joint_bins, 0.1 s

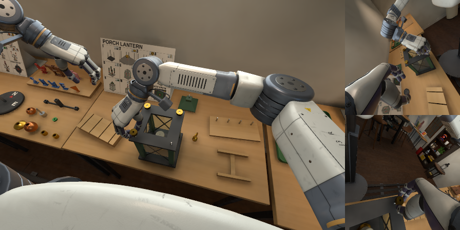R joints 79 -6 -88 84 108 -69 -56, 331 208 1001, 0 0 -100, -77 64 0, 17, tips 15 29 124, 24 64 125, 6 59 125, -10 43 56, -22 41 51. L joints 79 88 -71 103 123 -80 -61, 425 394 1107, 0 0 -100, -25 97 0, 44, tips 15 -17 124, 24 -77 125, 6 -76 125, -10 -40 66, -21 -39 59. Torso joints 754. Base. Head 14 55. Camera 120 17 1455, 56 14 -82, 24 -97 0

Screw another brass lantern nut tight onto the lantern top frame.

127 128 128 128 128 128 128 4 128 128 128 128 128 128 128 128 128 128 128 128 128 128 128 128 128 128 128 128 128 128 116 128 128 128 128 128 128 128 128 128 128 128 128 128 128 128 128 128 128 128 128 128
